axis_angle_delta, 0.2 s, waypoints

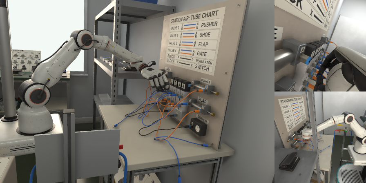R 770 -59 1033, 32 -38 -87, -6 -92 38, 0, tips 25 53 155, 27 78 157, 9 65 88, -14 62 79, -32 60 72. Base. Camera 74 -988 1311, 46 85 -24, 88 -46 8

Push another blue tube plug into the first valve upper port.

position: 0.2 -0.1 0.0; thumb: 0.2 0.9 -0.4; index: 0.1 -0.8 -0.4; middle: 0.0 0.0 0.0; ring: -0.1 0.0 0.0; little: 0.1 0.0 0.0
base: 0.0 0.0 0.0
